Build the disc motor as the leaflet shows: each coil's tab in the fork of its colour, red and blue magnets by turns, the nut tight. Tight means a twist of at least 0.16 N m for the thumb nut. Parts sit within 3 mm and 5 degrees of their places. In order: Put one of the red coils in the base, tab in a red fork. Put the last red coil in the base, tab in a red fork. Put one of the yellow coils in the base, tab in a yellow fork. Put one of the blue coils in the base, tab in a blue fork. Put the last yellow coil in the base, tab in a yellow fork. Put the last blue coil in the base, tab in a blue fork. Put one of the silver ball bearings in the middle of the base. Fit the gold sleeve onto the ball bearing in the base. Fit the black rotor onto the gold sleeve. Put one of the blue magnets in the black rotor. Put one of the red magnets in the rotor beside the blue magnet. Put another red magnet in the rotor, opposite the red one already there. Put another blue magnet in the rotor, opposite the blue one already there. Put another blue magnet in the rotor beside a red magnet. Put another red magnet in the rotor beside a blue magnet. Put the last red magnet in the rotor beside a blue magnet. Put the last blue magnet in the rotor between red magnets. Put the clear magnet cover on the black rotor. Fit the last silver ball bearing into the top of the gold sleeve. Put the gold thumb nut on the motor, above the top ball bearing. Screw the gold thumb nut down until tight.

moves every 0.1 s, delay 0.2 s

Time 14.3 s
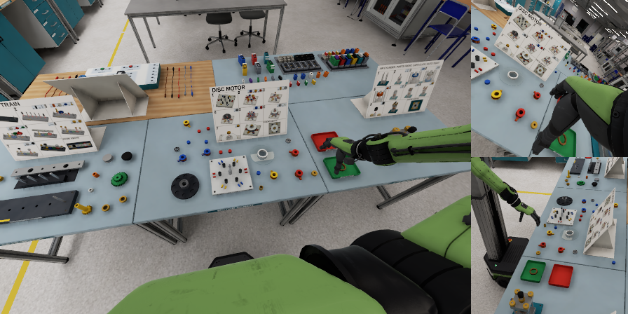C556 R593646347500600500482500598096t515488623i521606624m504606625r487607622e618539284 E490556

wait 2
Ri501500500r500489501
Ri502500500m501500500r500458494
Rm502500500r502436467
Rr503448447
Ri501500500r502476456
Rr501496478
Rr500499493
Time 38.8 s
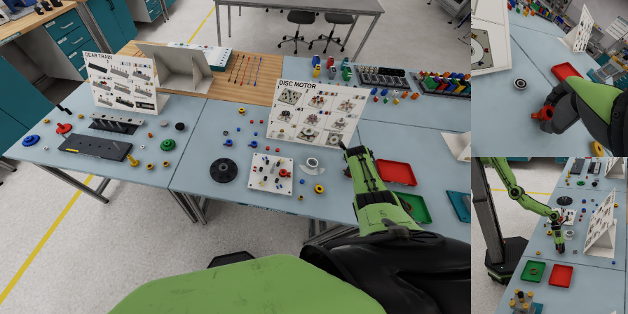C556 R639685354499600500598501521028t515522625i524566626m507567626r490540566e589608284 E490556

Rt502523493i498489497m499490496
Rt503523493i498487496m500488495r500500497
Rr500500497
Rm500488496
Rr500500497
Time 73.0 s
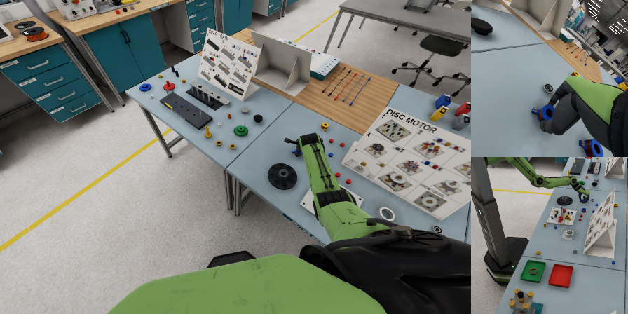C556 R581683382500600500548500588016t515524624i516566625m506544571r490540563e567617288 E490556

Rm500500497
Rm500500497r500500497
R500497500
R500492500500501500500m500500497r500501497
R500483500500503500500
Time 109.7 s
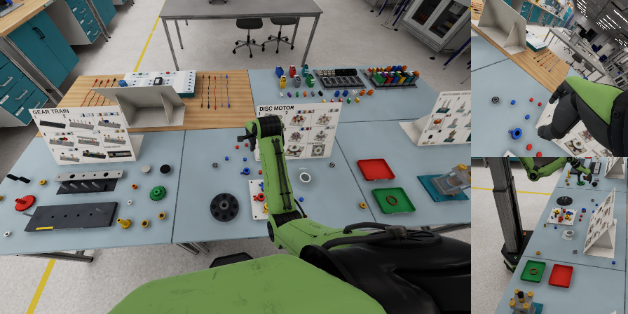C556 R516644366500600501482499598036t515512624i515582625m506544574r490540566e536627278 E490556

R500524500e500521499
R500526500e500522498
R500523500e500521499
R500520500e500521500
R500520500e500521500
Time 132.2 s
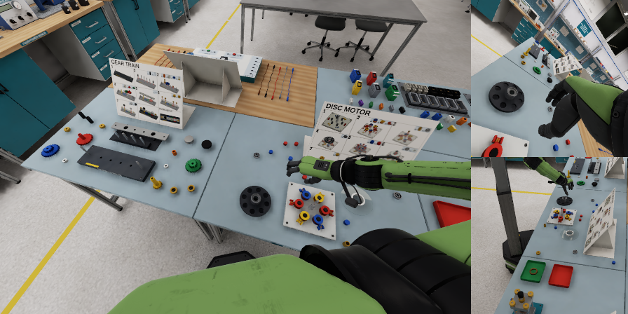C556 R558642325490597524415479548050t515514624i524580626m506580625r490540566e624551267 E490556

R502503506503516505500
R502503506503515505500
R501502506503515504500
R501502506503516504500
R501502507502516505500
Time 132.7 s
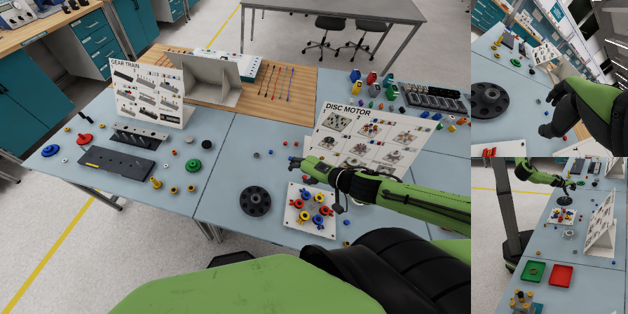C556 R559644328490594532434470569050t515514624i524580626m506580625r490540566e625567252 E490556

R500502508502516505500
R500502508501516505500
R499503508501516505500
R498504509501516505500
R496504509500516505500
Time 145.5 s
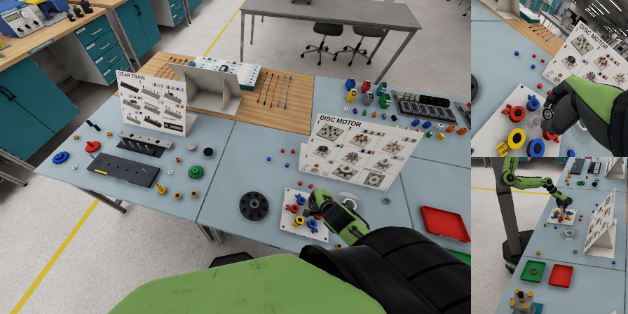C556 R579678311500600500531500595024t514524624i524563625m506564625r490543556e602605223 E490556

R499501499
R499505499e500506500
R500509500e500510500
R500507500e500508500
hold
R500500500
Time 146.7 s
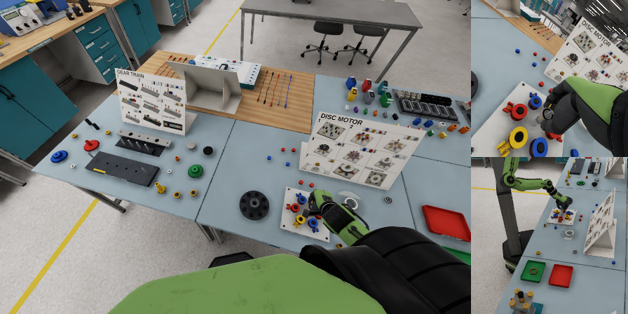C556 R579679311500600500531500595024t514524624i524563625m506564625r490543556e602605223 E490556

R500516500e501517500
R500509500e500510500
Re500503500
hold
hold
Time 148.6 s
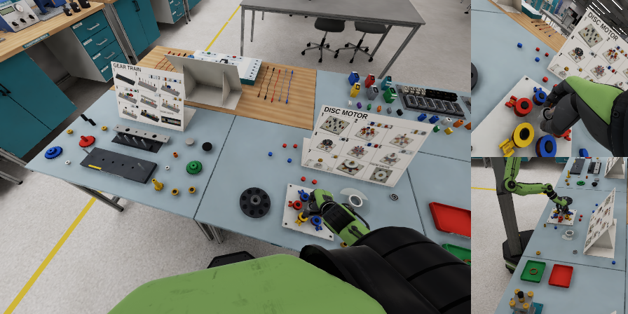C556 R579678310500600500531500595028t515522624i525564625m505566625r490543556e602605223 E490556

Rt500496500i499509500r500497506
Rt500499500m501506500r500497507
Rr500499506
hold
Rr500501503
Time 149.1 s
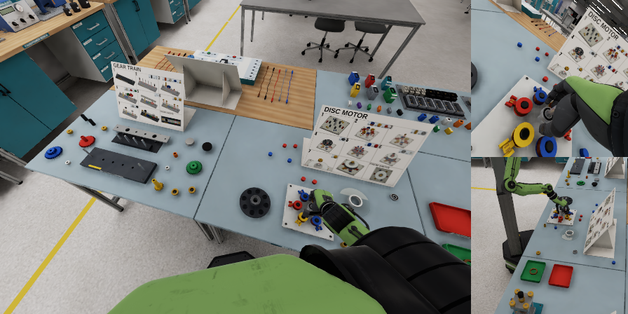C556 R579678311500600500531500595043t515517624i524575625m506575625r490539562e602605223 E490556

hold
hold
R500498500
R500491500e500492500
R500483500e499483500
R500477500e500478500
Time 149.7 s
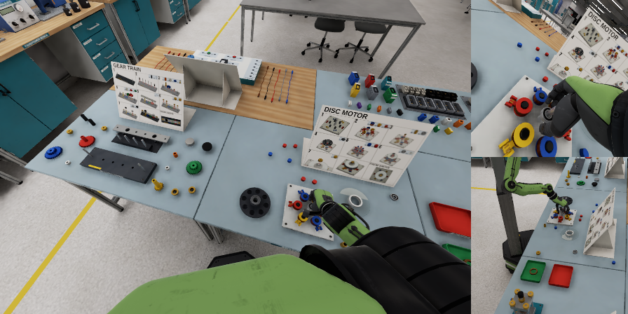C556 R579678310500600500531500595042t515518624i524575625m506575625r490540566e603603223 E490556

R499474500e503476501
R500476500e502477501
R500478500e500479500
R500483500e496482499
R499491500e495490499
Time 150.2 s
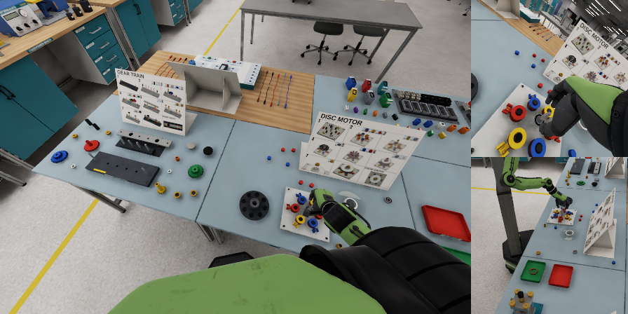C556 R579677310500600500531500595043t515518624i524575625m506575625r490540566e603602223 E490556

hold
hold
hold
hold
R502497499500499499500
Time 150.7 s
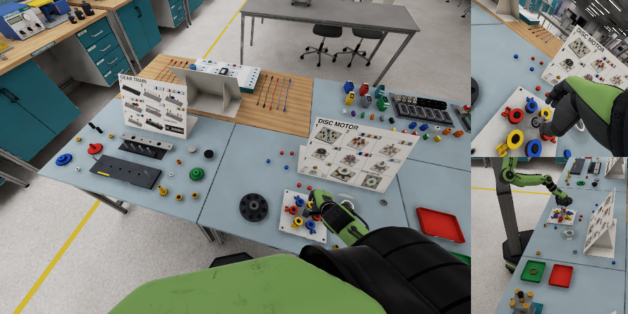C556 R579678310500600500531500595043t515518624i524575625m506575625r490540566e602605223 E490556

R504496497500498499500
R509501495500496499500
R514508493500493499500
R518514489500491499500
R520516486500489500500
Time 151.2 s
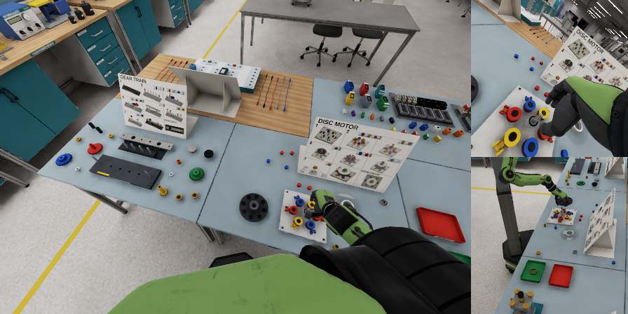C556 R581678309501600500528500596043t515518624i524575625m506575625r490540566e605602223 E490556

R519516481500488500500
R518515478499488500500
R517515475499488500500
R515514473499487501500
R515513472499487501500
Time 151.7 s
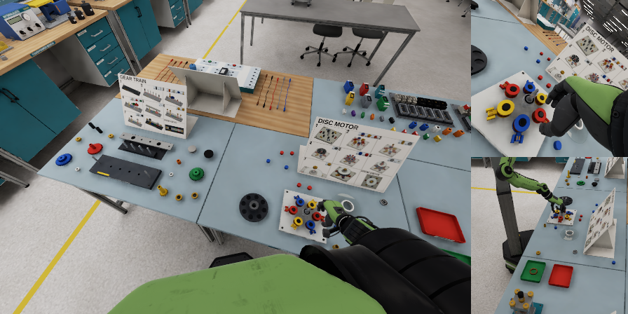C556 R592687299502600499505500600043t515518624i524575625m506575625r490540566e612591222 E490556

R515511471499488501500
R514509472499490501500
R512507476499492501500
R510506480500494501500
R509506482500495500500
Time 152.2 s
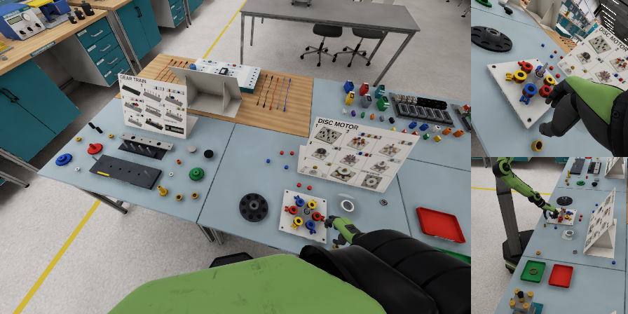C556 R599693285501600498485502599043t515518624i524575625m506575625r490540566e614586219 E490556

R508506485
R507506489
R505507494501501500500
R503507497501502500500
R501505499500503500500
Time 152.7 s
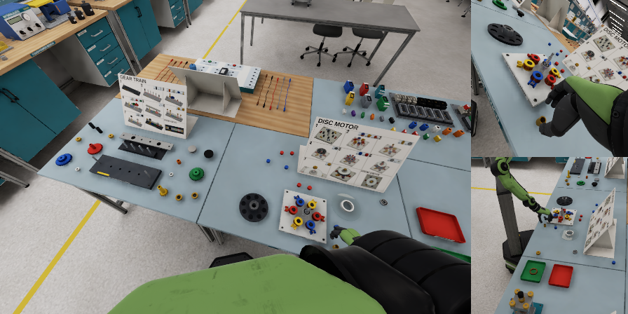C556 R604697276500600499478501598043t515518624i524575625m506575625r490540566e613586216 E490556

R500503500500502500500
R500502500
hold
hold
hold
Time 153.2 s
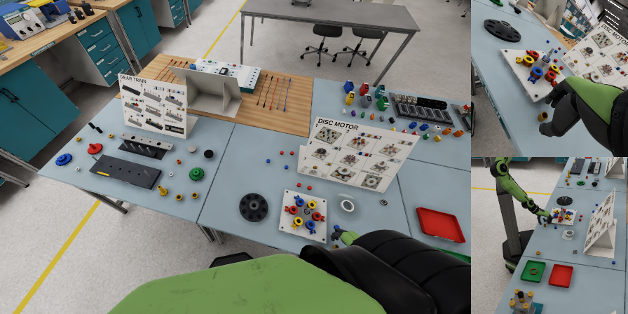C556 R605699276500600500481500598043t515518624i524575625m506575625r490540566e611588215 E490556

R500501500500501500500
R500502500500502500500
R500504500500503500500
R500505501500504500500
R500506501500504500500
R500507501500504500500
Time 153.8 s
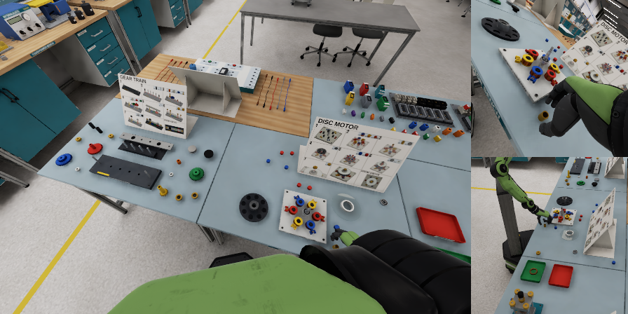C556 R605700276500600500484500599043t515518624i524575625m506575625r490540566e610590214 E490556

R499507500500504500500
R499505500500503500500
R500503500500502500500
R500503500
R500502500500501500500
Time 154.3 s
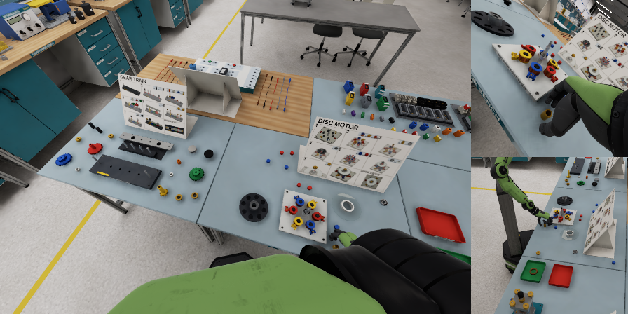C556 R605703276500600500491500600043t515518624i524575625m506575625r490540566e607593213 E490556

hold
hold
Rt500505500i500496500m500496500
hold
Rt500505500i500496500m500496500
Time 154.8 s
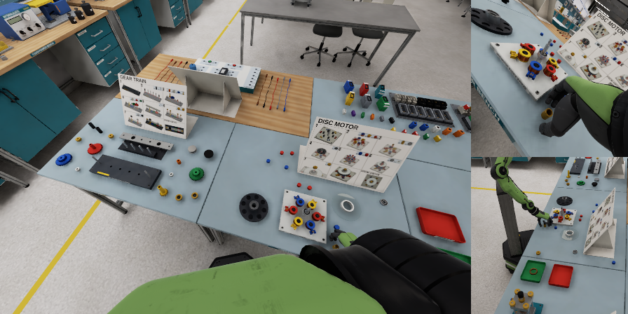C556 R605704276500600500492500600041t515518624i524574625m506575625r490540566e607594213 E490556

Rt500505500i500496500m500496500
Rt500504500i500496500m500496500
Rt500504500i500496500m500496500
Rt500505500i500496500m500496500
Ri500496500m500496500
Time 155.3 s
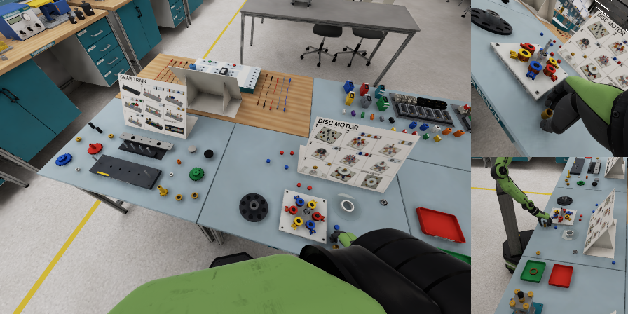C556 R605704276500600500492500600027t515526624i524568625m506568625r490540566e607594213 E490556

Rt500505500i500496500m500496500
Rt500504500i500496500m500496500
Rt500504500i500496500m500496500
Rt500505500i500496500m500496500
Rt500505500i500496500m500496500
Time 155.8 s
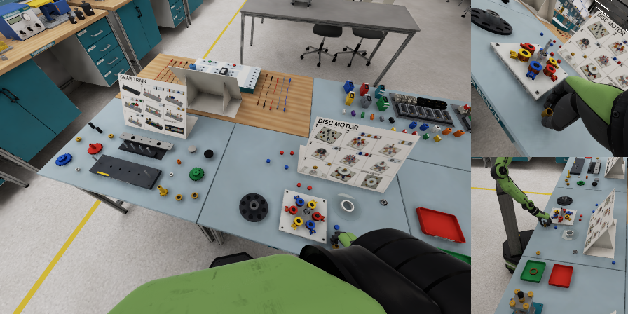C556 R605704276500600500492500600015t515532625i524562625m506562625r490540566e607594213 E490556

Rt500500499i500501500m500496500
Rt500503499i500499500m500499500
Rt501508498i499497499m500498499r500500499
Rt501512497i499495499m500497498r500500497
Rt501509498i499496499
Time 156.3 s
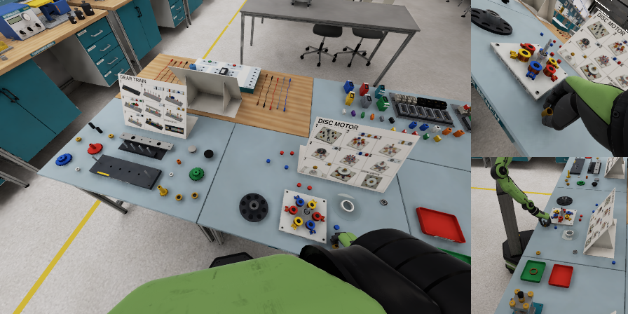C556 R605704276500600500492500600011t515534624i524560626m506560626r490540566e607594213 E490556

Rt501509497i499495498r500500497
R499498500500499500500r500500497
R499494500499498500500
R498489503499497500500r500500497
R494484507499496501500
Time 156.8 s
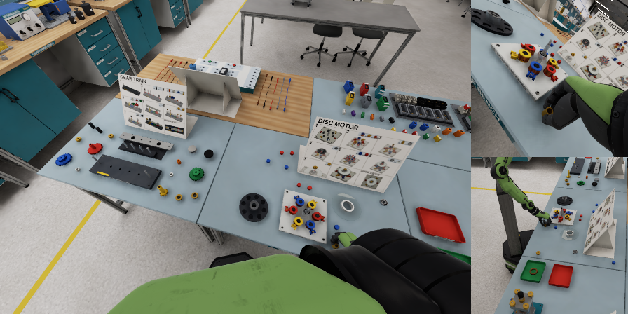C556 R605703276500600499491501600010t515535624i524560625m506560625r490540561e608593214 E490556

R489481514499498501500m500496498r500501497
R485482521499501500500
R483483526499504499500t500510497r500501498
R482482528499506499500r500501498
R482480527500506498500
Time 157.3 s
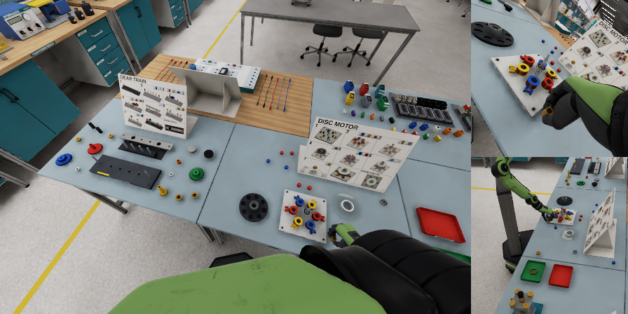C556 R599694285500600497490503599010t515535624i524560625m507559625r490541558e613587218 E490556

R483480526500506498500t501511497i499494499m499495498r500501499
R484479525501507498500t502512496i499494498m499494497
R484477525501509498500
R483479522501510498500
R483483518502511499500
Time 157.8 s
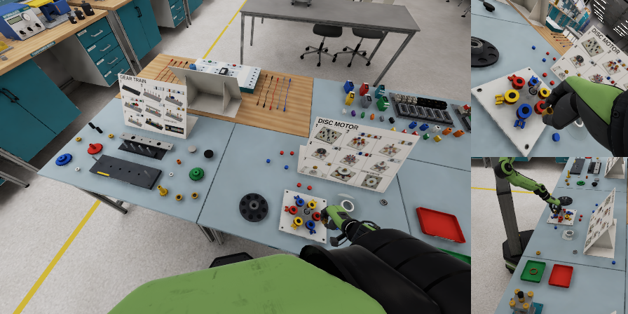C556 R590682299503600497504503600009t515535624i524560625m506559624r490543556e615587224 E490556

R485488515502511500500
R488491513502510501500
R490494511501509502500
R490497509501508502500
R491500507501507502500
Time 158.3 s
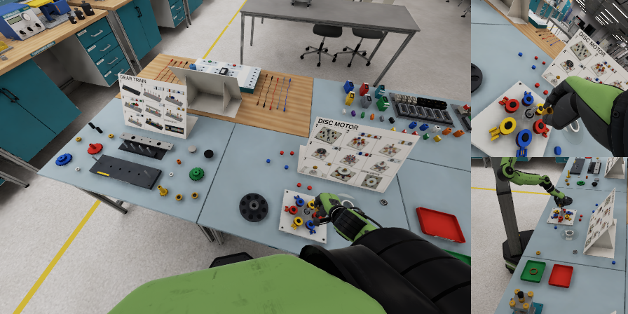C556 R583676307502600499523500597009t515535624i524560625m506559624r490543556e610596224 E490556

R493502505500505501500
R495503503500503500500
R498503502
R500503501
hold
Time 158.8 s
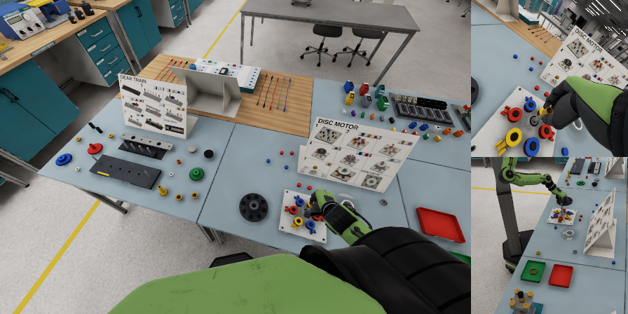C556 R579677309500600499531501595009t515535624i524560625m506559624r490543556e604603223 E490556

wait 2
R499500500
R499502500500499500500
R499504500
R499504500500499500500
R499505500t500511496i499493498m500495498
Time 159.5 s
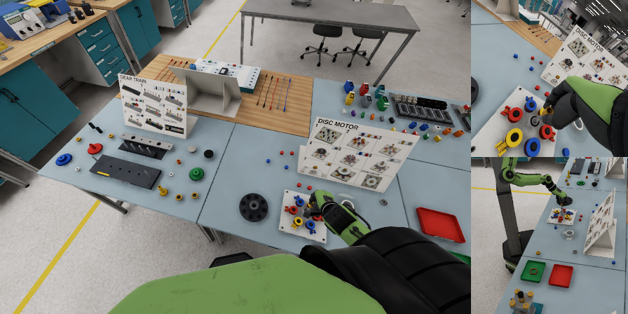C556 R579678310500600499530500595009t515535624i524560625m506559624r490543556e603604223 E490556

R499506500501499500500
R500506500501498501500
R500506500
R500505500500499500500
R500504500
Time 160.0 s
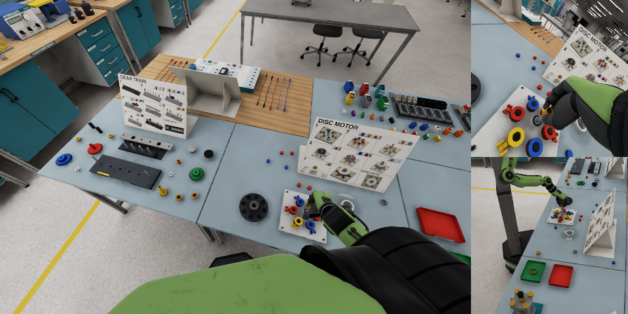C556 R579681310500600500528500596009t514535624i524559625m506559624r490543556e601605222 E490556

R500503500
R500502500
hold
hold
Rt502512497
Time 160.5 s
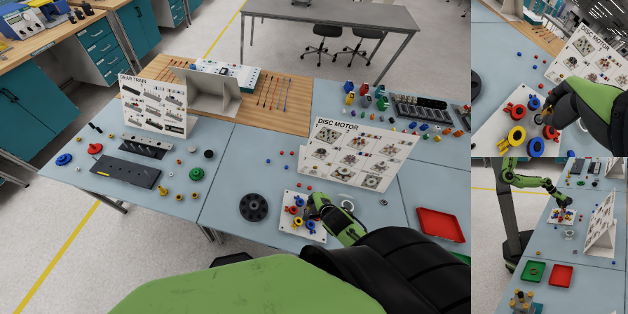C556 R579683310500600500527500596009t514535624i524559625m506559624r490543556e600606222 E490556

hold
R499500500
R499504500e500504500
R500508500e500508500
R500509500e500509500
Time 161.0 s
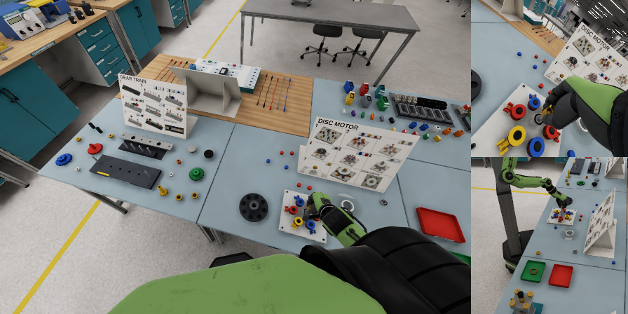C556 R579683310500600500527500596009t514535624i524559625m506559624r490543556e600607222 E490556

hold
hold
hold
hold
R500501501
R500505501e500505500
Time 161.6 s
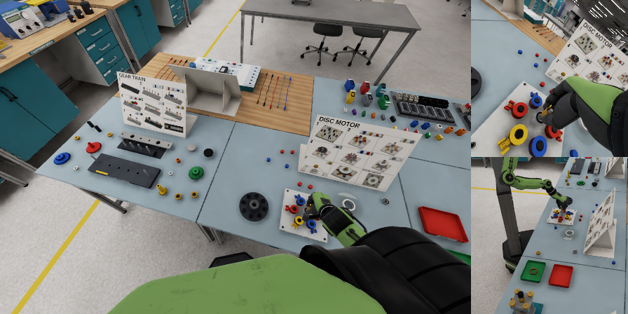C556 R579683310500600500527500596009t514535624i524559625m506559624r490543556e600607222 E490556

R500511500e501511500
R500514500e501514500
R500510501e501511500
Rt503513496
hold
